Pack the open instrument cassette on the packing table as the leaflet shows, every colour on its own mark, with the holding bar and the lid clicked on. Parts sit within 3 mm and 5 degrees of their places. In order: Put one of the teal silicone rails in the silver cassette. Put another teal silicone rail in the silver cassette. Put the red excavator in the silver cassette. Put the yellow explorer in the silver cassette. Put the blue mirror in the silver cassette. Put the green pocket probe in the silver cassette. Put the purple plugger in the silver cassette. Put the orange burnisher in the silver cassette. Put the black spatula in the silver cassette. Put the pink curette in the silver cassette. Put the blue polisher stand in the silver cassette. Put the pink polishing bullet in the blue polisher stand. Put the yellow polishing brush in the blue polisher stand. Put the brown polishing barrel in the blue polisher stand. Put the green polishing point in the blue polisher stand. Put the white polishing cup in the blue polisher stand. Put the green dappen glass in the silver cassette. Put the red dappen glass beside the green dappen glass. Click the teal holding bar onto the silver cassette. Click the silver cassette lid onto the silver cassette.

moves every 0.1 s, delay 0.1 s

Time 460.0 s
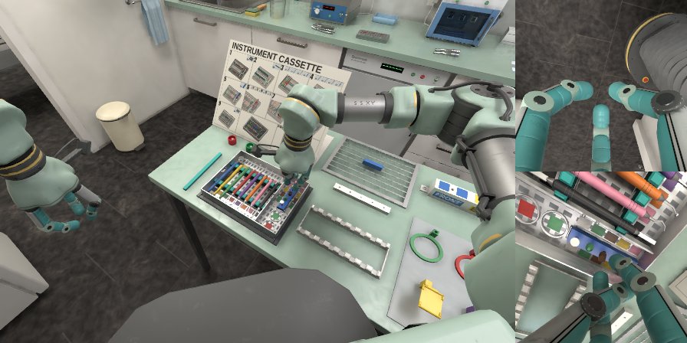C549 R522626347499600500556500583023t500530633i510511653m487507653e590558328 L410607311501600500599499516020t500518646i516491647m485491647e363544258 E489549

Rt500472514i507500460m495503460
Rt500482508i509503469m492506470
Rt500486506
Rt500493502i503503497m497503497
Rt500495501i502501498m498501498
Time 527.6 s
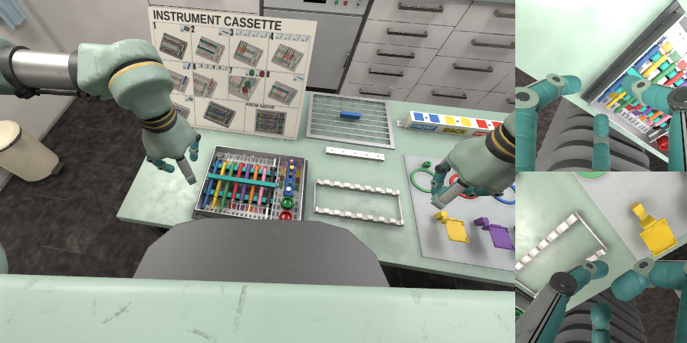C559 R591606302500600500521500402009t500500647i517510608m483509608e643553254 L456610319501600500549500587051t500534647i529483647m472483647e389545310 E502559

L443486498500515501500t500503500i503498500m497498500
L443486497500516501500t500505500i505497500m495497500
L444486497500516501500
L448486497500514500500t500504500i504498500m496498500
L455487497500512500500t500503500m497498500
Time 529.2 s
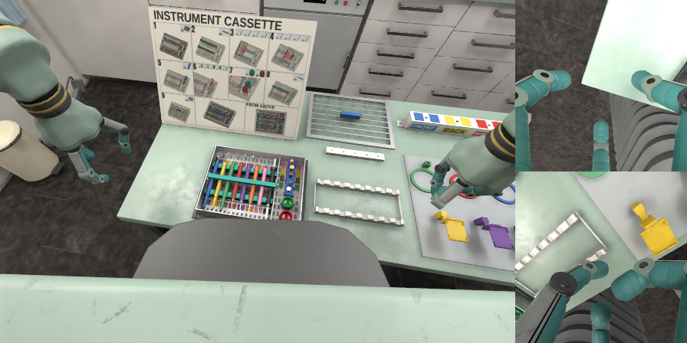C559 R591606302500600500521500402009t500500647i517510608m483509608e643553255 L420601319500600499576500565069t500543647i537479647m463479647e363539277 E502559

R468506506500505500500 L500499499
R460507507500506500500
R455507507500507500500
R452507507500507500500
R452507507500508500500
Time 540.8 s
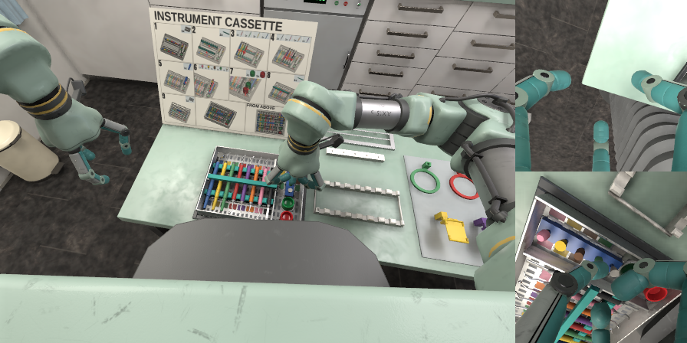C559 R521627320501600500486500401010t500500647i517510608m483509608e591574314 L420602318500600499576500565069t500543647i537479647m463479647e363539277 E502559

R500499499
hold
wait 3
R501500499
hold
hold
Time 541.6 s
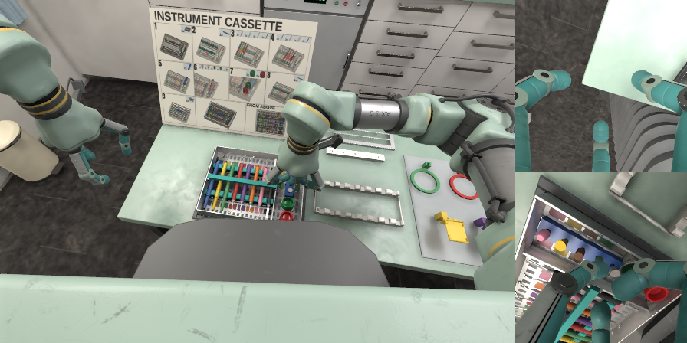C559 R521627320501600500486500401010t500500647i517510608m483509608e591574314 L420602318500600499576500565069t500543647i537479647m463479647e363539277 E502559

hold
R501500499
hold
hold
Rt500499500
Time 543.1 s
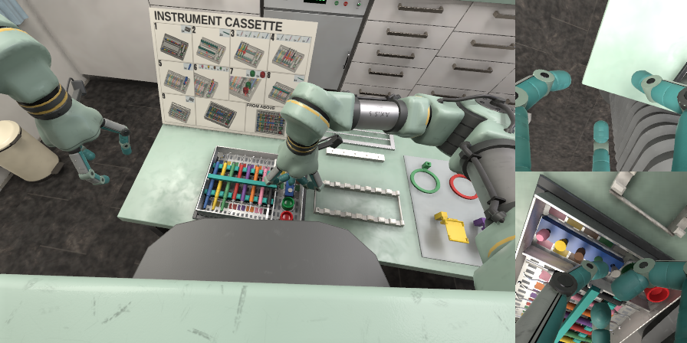C559 R521628320501600500486500401009t500500646i517510608m483509608e591574314 L420602318500600499576500565069t500543647i537479647m463479647e363539277 E502559

R500499499
R500499499
hold
hold
hold
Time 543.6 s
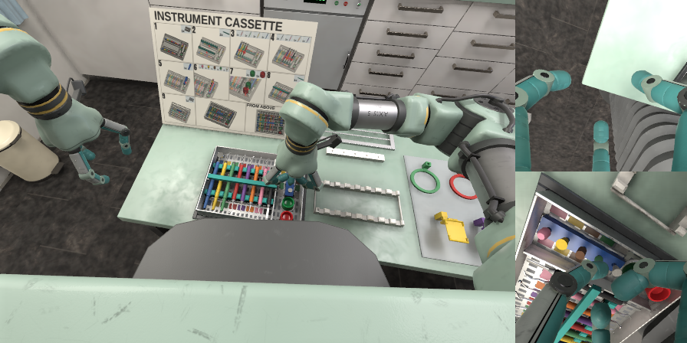C559 R521628320501600500486500401009t500500647i517510608m483509608e590574314 L420602318500600499576500565069t500543647i537479647m463479647e363539277 E502559

R501499499
R501498499
R501496499
R501494500
R502493501
R503494502t500501500
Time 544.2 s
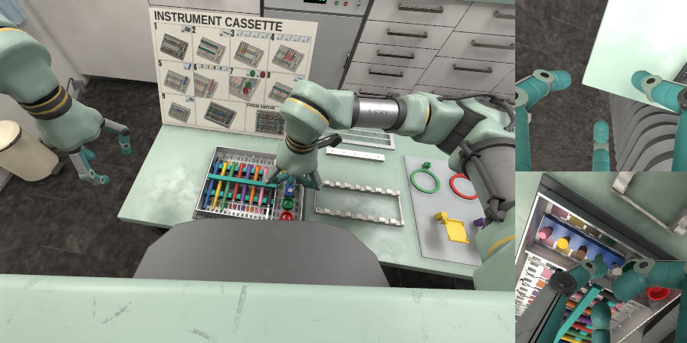C559 R520627320501600500486500401010t500499647i517510608m483509608e590574315 L420602318500600499576500565069t500543647i537479647m463479647e363539277 E502559

R503496503
R503498504
R502499506
R502499507
R502498507
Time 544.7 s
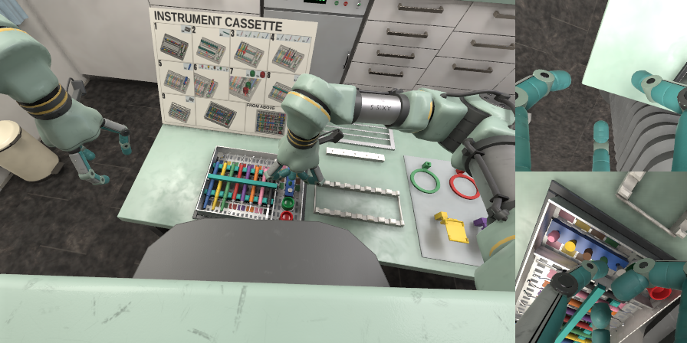C559 R521626323501600500486500401009t500500647i517510608m483509608e591572315 L420602318500600499576500565069t500543647i537479647m463479647e363539277 E502559

R502498506
R502498506
R502499506
R501499506
R501499506
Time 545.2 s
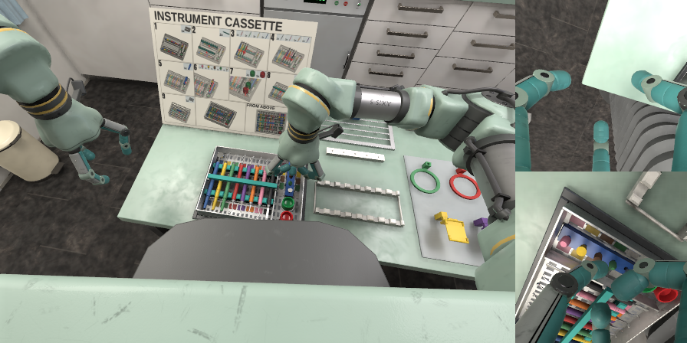C559 R522626326501600500486500401009t500500647i517510608m483509608e591572315 L420602318500600499576500565069t500543647i537479647m463479647e363539277 E502559

R501500505
R501500503
R501501501
R501502500
hold
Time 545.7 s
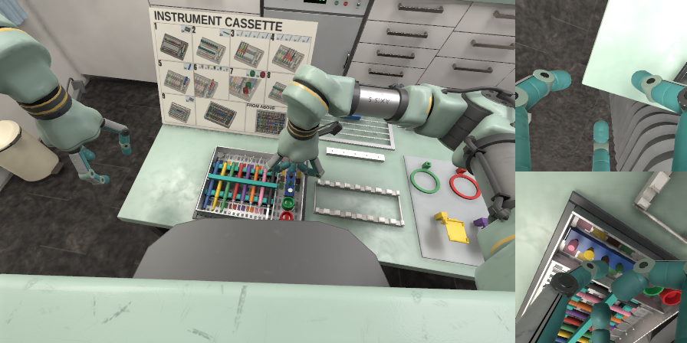C559 R522626328501600500486500401009t500500647i517510608m483509608e591571315 L420602318500600499576500565069t500543647i537479647m463479647e363539277 E502559

hold
hold
R501499498
R501500497
hold
R501500497
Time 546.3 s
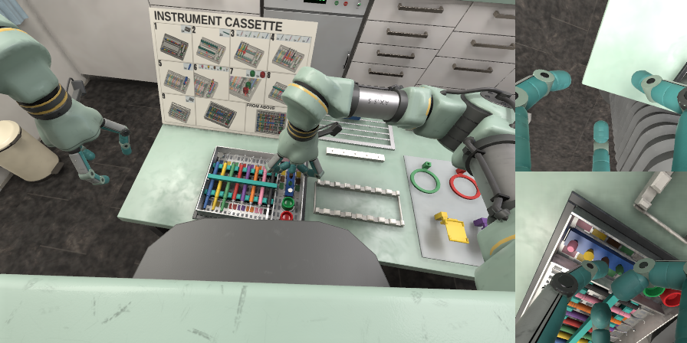C559 R522627328501600500486500401009t500500647i517510608m483509608e591572315 L420602318500600499576500565069t500543647i537479647m463479647e363539277 E502559

R501500497
R501501498
hold
hold
R501500499
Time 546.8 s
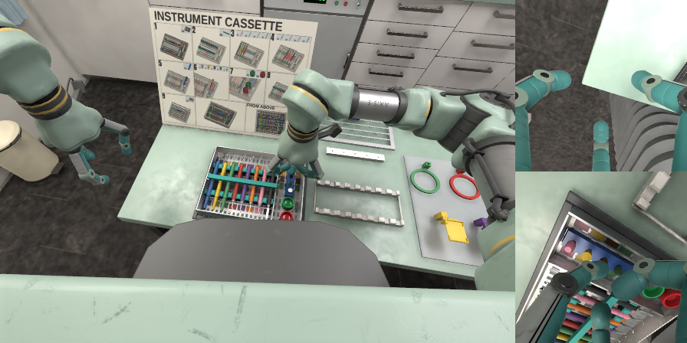C559 R522627327501600500486500401009t500500647i517510608m483509608e591572315 L420602318500600499576500565069t500543647i537479647m463479647e363539277 E502559

Rt500499500
hold
R501500499t500499500
hold
hold
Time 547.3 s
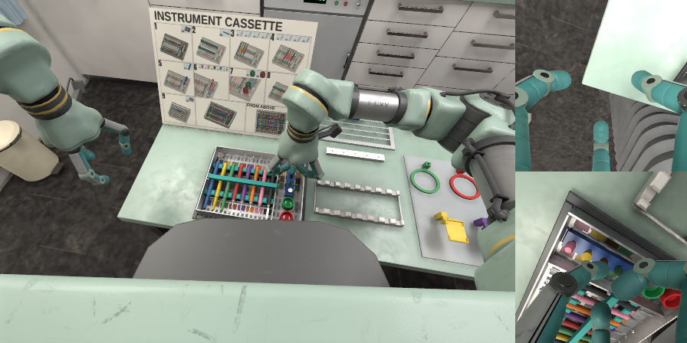C559 R522627327501600500486500401010t500501646i517510608m483509608e591572315 L420602318500600499576500565069t500543647i537479647m463479647e363539277 E502559

hold
Rt500498501
R500500498
hold
R500500497
hold
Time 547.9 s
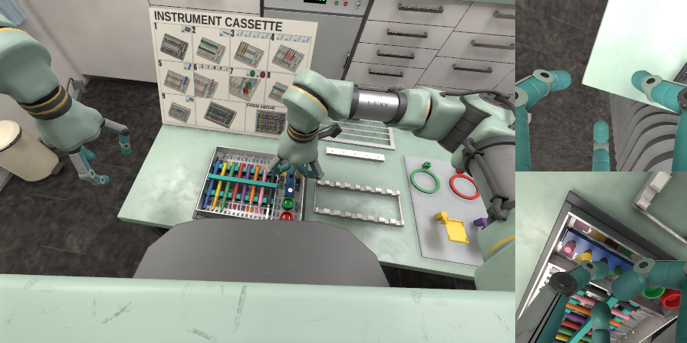C559 R522628327501600500486500401010t500500646i517510608m483509608e591573315 L420602318500600499576500565069t500543647i537479647m463479647e363539277 E502559

R501500497
hold
Rt500498502
R500499498
hold
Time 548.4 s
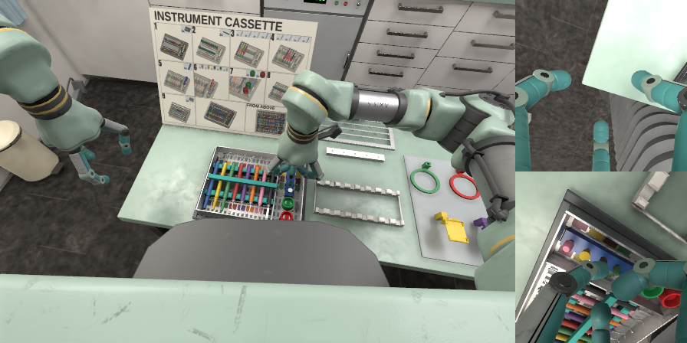C559 R522627327501600500486500401010t500501646i517510608m483509608e591573315 L420602318500600499576500565069t500543647i537479647m463479647e363539277 E502559

hold
Rt500498501
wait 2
Rt500498501
R500498498
R500497498
R500495499
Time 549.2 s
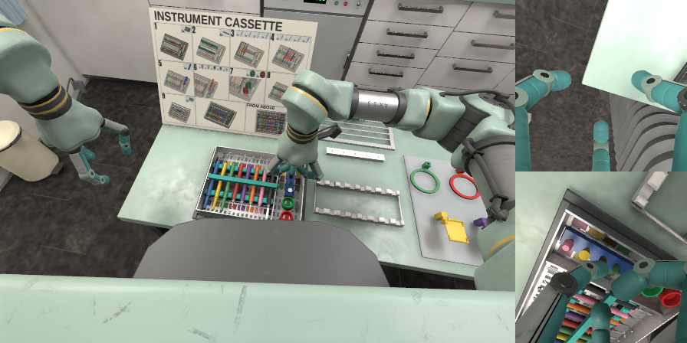C559 R522627326501600500486500401009t500500647i517510608m483509608e590572315 L420602318500600499576500565069t500543647i537479647m463479647e363539277 E502559

R501494501t500499500
R502495503t500501499
R502496505
R502498506
R502498506
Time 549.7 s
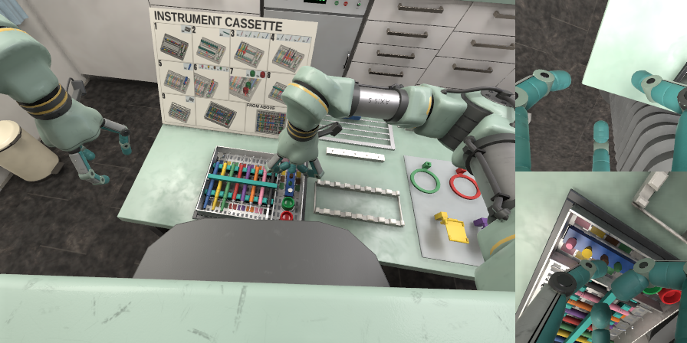C559 R522626327501600500486500401010t500499647i517510608m483509608e591571315 L420602318500600499576500565069t500543647i537479647m463479647e363539277 E502559

R503499506t500501500
R503499506
R502499506
R502499506
R502499506
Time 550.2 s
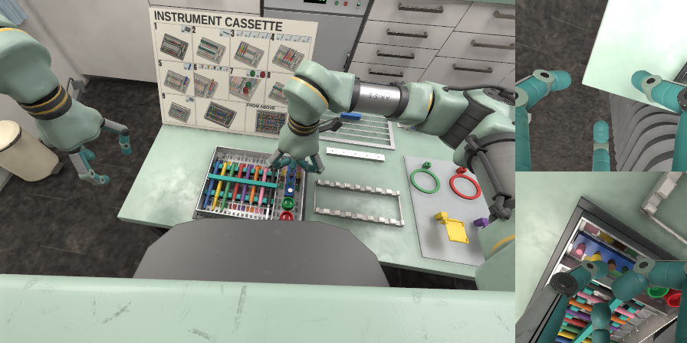C559 R522626330501600500486500401009t500500647i517510608m483509608e591571315 L420602318500600499576500565069t500543647i537479647m463479647e363539277 E502559

R503500505
R502502503
R502503500
hold
hold
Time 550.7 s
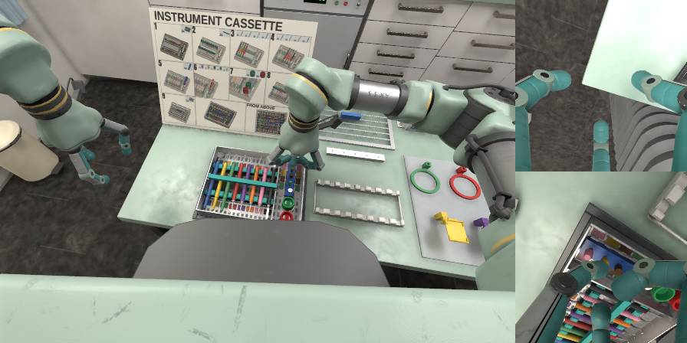C559 R523627333501600500486500401009t500500647i517510608m483509608e591571315 L420602318500600499576500565069t500543647i537479647m463479647e363539277 E502559

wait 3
R501499500
hold
hold
R501500500
R501501499
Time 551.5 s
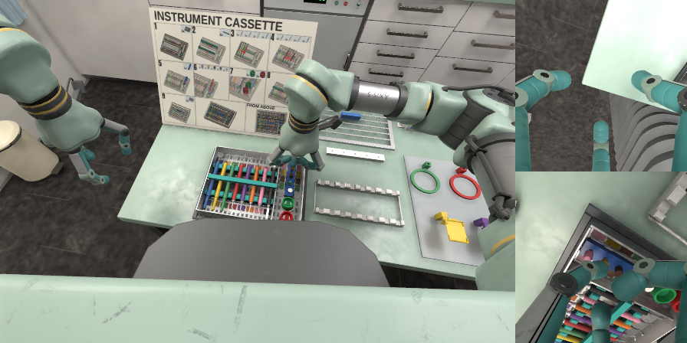C559 R523627333501600500486500401009t500500647i517510608m483509608e591571315 L420602318500600499576500565069t500543647i537479647m463479647e363539277 E502559

hold
R501501498
hold
hold
R501500499t500499500
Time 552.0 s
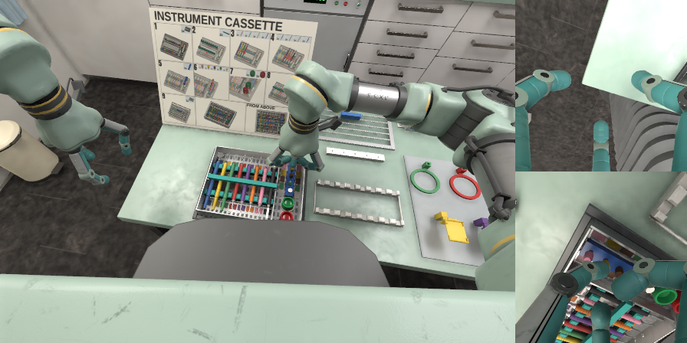C559 R523627333501600500486500401010t500501646i517510608m483509608e591571315 L420602318500600499576500565069t500543647i537479647m463479647e363539277 E502559

hold
hold
Rt500498501
hold
R501500498
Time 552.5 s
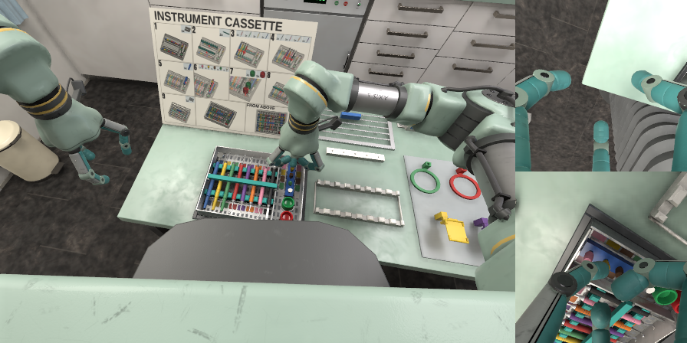C559 R523628333501600500486500401010t500501646i517510608m483509608e591571315 L420602318500600499576500565069t500543647i537479647m463479647e363539277 E502559

Rt500498501
hold
hold
R500500498
hold
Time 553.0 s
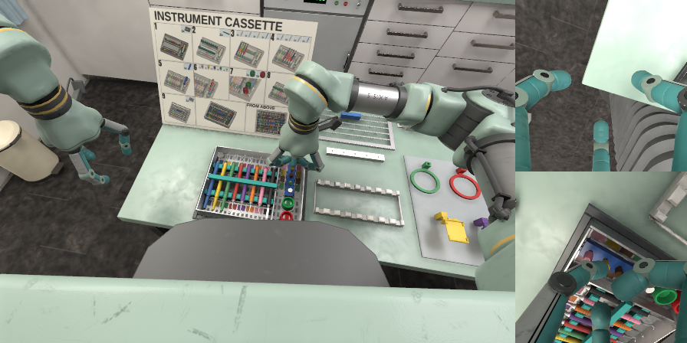C559 R523628333501600500486500401009t500500646i517510608m483509608e591571315 L420602318500600499576500565069t500543647i537479647m463479647e363539277 E502559

hold
R500501499t500498502
hold
hold
hold
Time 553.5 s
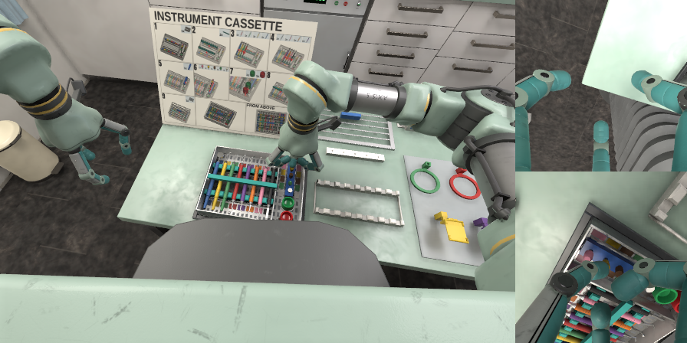C559 R522627333501600500486500401010t500501646i517510608m483509608e590571315 L420602318500600499576500565069t500543647i537479647m463479647e363539277 E502559

R501501498
hold
R501500497
R500500497t500497502
R500500496
R499501497
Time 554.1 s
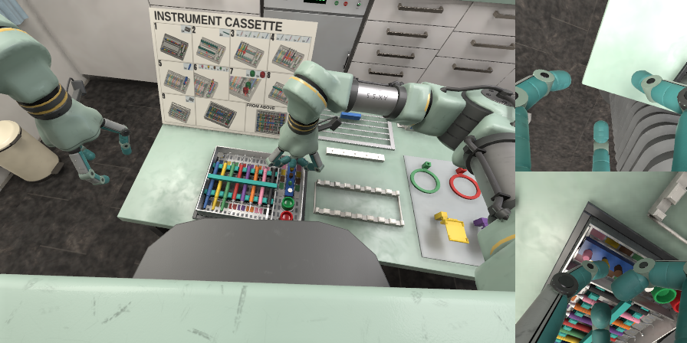C559 R522627332501600500486500401009t500500647i517510608m483509608e590571315 L420602318500600499576500565069t500543647i537479647m463479647e363539277 E502559

Rt500497501
hold
hold
hold
R502501498t500498501
hold
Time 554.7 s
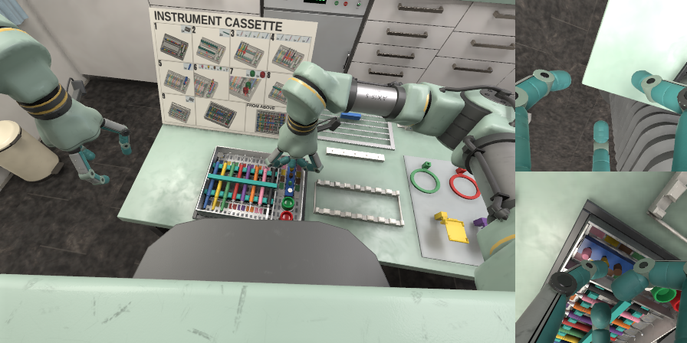C559 R522627332501600500486500401010t500500647i517510608m483509608e590571315 L420602318500600499576500565069t500543647i537479647m463479647e363539277 E502559

hold
hold
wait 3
R501501498t500499501
hold
hold
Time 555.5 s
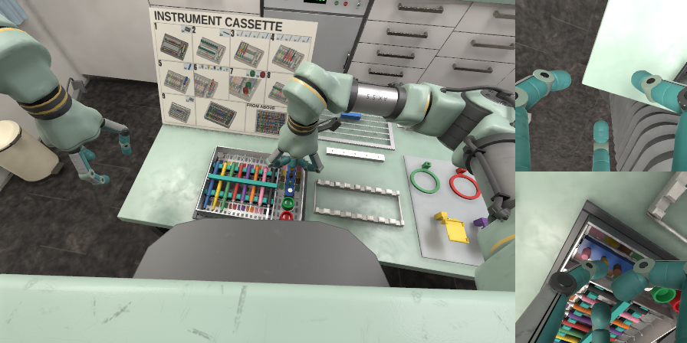C559 R522627332501600500486501401009t500500647i517510608m483509608e590571315 L420602318500600499576500565069t500543647i537479647m463479647e363539277 E502559

hold
hold
R501501497
hold
hold
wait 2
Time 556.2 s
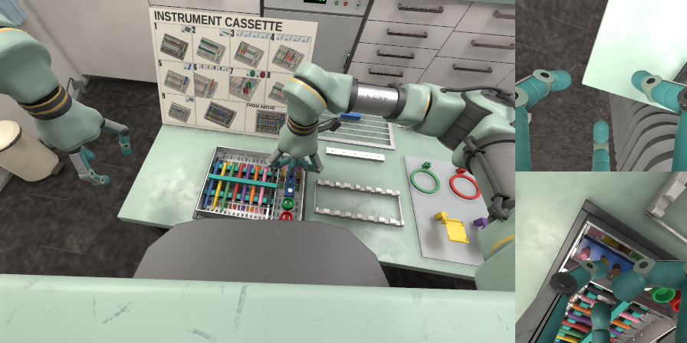C559 R522627332501600500486501401009t500500647i517510608m483509608e590571315 L420602318500600499576500565069t500543647i537479647m463479647e363539277 E502559

hold
hold
R501501499
R501501500
R501501500501500500500
R501501500
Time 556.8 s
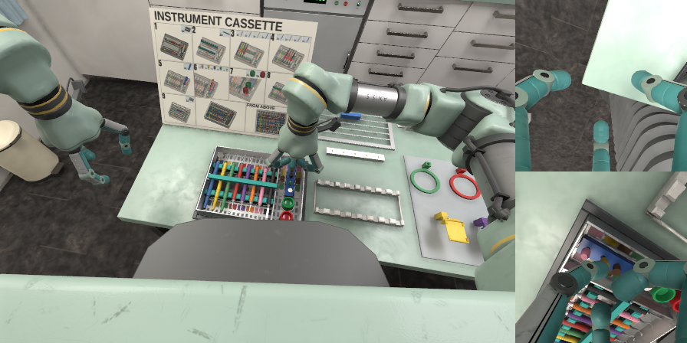C559 R522627332501600500486500401010t500501646i517510608m483509608e590571315 L420602318500600499576500565069t500543647i537479647m463479647e363539277 E502559

R501501500
hold
Rt500497502
hold
Rt500496502
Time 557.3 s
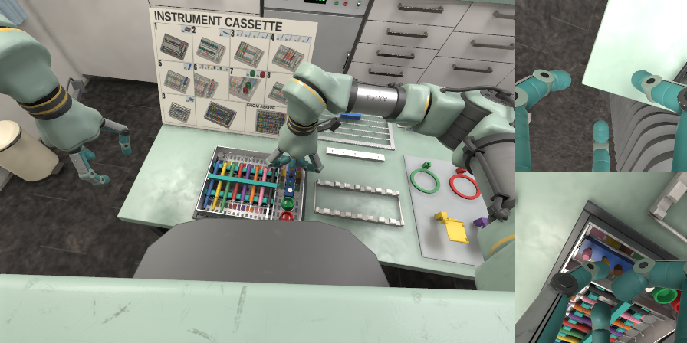C559 R522627332501600501486501401010t500501646i517510608m483509608e590571315 L420602318500600499576500565069t500543647i537479647m463479647e363539277 E502559

hold
hold
Rt500496502
hold
hold
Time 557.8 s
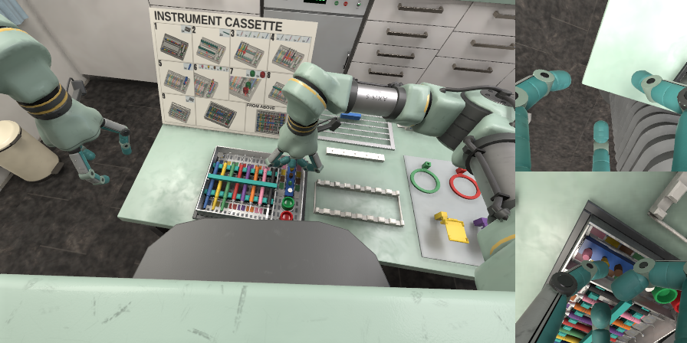C559 R522627332501600501486501401009t500500646i517510608m483509608e590571315 L420602318500600499576500565069t500543647i537479647m463479647e363539277 E502559

R501501500
R501501500501500500500
R501500500
hold
hold
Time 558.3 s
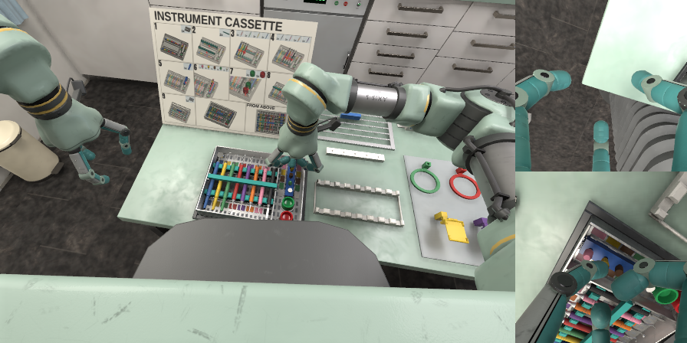C559 R522627332501600502486502401009t500500647i517510608m483509608e590571315 L420602318500600499576500565069t500543647i537479647m463479647e363539277 E502559

R502501499
hold
hold
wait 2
R501501498t500498502
hold
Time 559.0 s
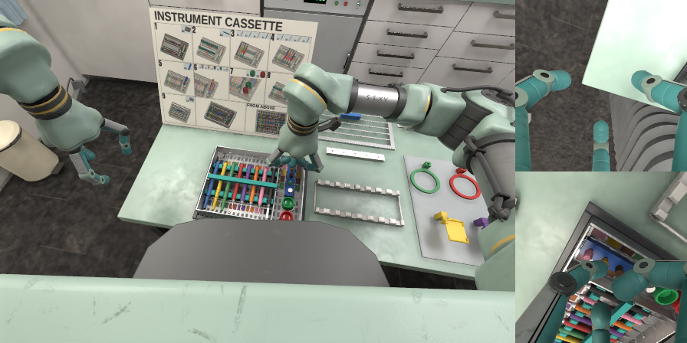C559 R522627333501600502486502401010t500499647i517510608m483509608e591571315 L420602318500600499576500565069t500543647i537479647m463479647e363539277 E502559

R501501497
hold
hold
R501502497t500497501
hold
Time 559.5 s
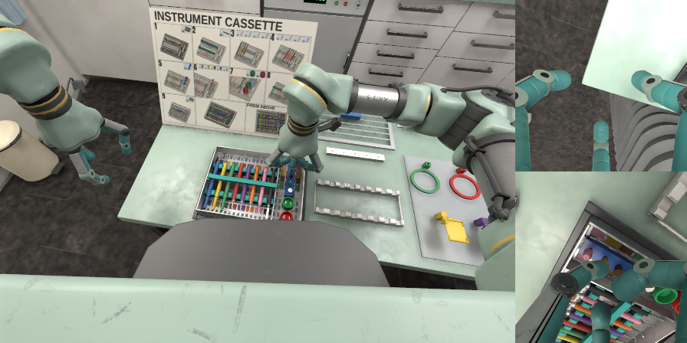C559 R522627332501600502486502401009t500500647i517510608m483509608e591571315 L420602318500600499576500565069t500543647i537479647m463479647e363539277 E502559

R500502496
Rt500497501
hold
R501501498
hold
Rt500499501
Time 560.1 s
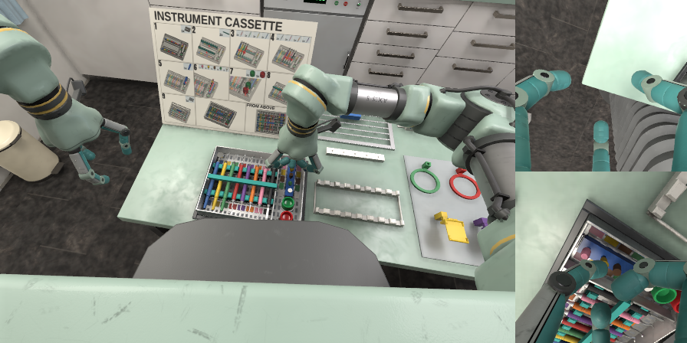C559 R522627332501600502486502401010t500499647i517510608m483509608e590571315 L420602318500600499576500565069t500543647i537479647m463479647e363539277 E502559

hold
hold
hold
hold
R501499499
R501497499
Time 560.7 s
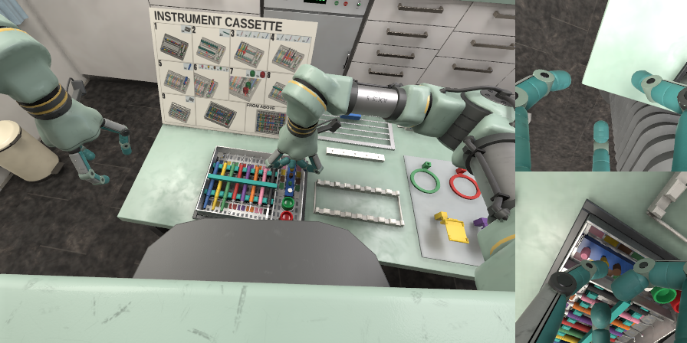C559 R522627332501600502486502401009t500500646i517510608m483509608e590571315 L420602318500600499576500565069t500543647i537479647m463479647e363539277 E502559

R502494500
R502492501
R502493505t500501500
R501495508
R502498511
